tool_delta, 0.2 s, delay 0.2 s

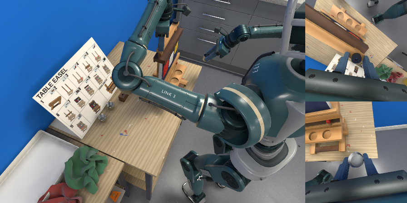R 309 750 827, -55 82 15, 26 0 97, 37. L 41 524 644, 0 100 0, -3 0 -100, 38. Base. Camera 921, 1 82 57, 100 -1 0

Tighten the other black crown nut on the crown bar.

R500500500500500500494 L500500500500500442501
